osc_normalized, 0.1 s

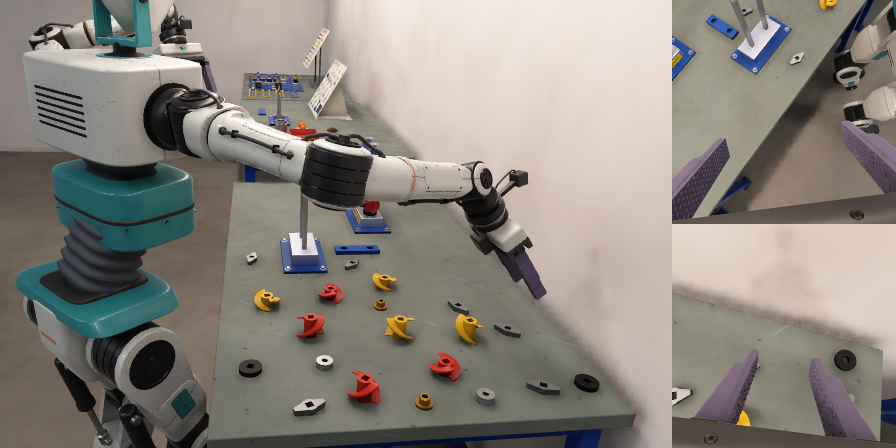R 441 -698 152, 49 -35 -80, -58 -81 0, 58. L 421 250 349, 0 -42 -91, -100 0 0, 128. Base. Camera -541 -990 629, 74 57 -37, 62 -78 5

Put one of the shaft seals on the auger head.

[-0.015, -0.128, -0.073, -0.020, -0.020, -0.018, 0.09, 0.000, 0.000, 0.000, 0.000, 0.000, 0.000, -1.00, 0.000, 0.000, 0.000]
